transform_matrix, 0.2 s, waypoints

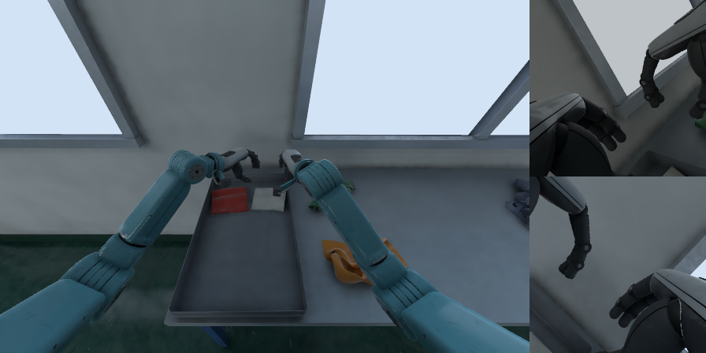R 601 -64 234, 46 11 -88, 88 12 47, 42, tips 15 18 124, 21 75 125, 4 75 125. L 604 44 232, 26 -44 -86, -81 39 -44, 41, tips 15 -19 124, 21 -75 125, 4 -75 125. Base. Head 0 40. Camera 143 3 601, 77 0 -64, 0 -100 0
right matrix: -0.161 0.875 0.456 0.601 0.986 0.121 0.114 -0.064 0.044 0.468 -0.883 0.234; gripper: 0.042; thumb: 0.015 0.018 0.124; index: 0.021 0.075 0.125; middle: 0.004 0.075 0.125
left matrix: -0.530 -0.807 0.260 0.604 -0.810 0.392 -0.436 0.044 0.250 -0.442 -0.861 0.232; gripper: 0.041; thumb: 0.015 -0.019 0.124; index: 0.021 -0.075 0.125; middle: 0.004 -0.075 0.125
base: 0.000 0.000 0.000
head: 0.000 0.699

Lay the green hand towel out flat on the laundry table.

right matrix: -0.161 0.875 0.456 0.601 0.986 0.120 0.117 -0.066 0.047 0.468 -0.882 0.234; middle: 0.004 0.074 0.125
left matrix: -0.530 -0.807 0.260 0.604 -0.811 0.393 -0.433 0.042 0.247 -0.441 -0.863 0.233; thumb: 0.015 -0.020 0.124; index: 0.021 -0.074 0.125
base: -0.001 -0.036 0.000
